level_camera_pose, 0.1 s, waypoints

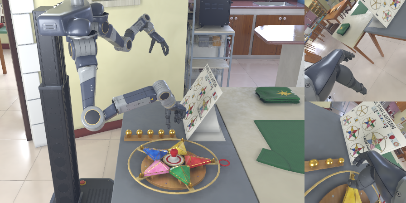R 103 742 1345, 0 100 0, 63 0 78, 50, tips 15 14 124, 24 79 126, 7 80 125, -10 40 66, -22 39 59. L 43 651 2171, -1 100 0, -91 0 42, 96, tips 15 12 123, 21 -106 124, 4 -106 125, -13 -107 122, -28 -104 102. Base. Camera 1650, 0 43 91, 100 -1 0
R526686586500600500563500578050t500500500i500500500m500500500r500500500l500500500 L511663793499600500409500542096t500500500i500500500m500500500r500500500l500500500 B500500500

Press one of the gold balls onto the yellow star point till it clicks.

R526688600500600500489500599051i500501500 L511663793500600500409500542096
